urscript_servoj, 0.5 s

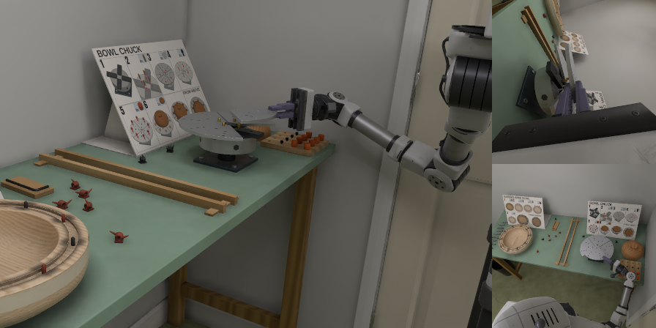R joints -90 -41 110 99 123 -72 23, 721 -129 141, 49 87 -1, 2 0 100, 8. Torso joints 668. Base. Camera 192 1185 468, 39 -86 -32, -90 -44 8
servoj([-1.5725, -0.7142, 1.9238, 1.7310, 2.1524, -1.2516, 0.3970])
rq_move(237)
set_torso([0.668])
set_base([0.000, 0.000, 0.0000])

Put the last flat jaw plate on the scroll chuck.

servoj([-1.5716, -0.6991, 1.9235, 1.7173, 2.1664, -1.2766, 0.3657])
rq_move(255)
set_base([0.000, 0.000, 0.0001])
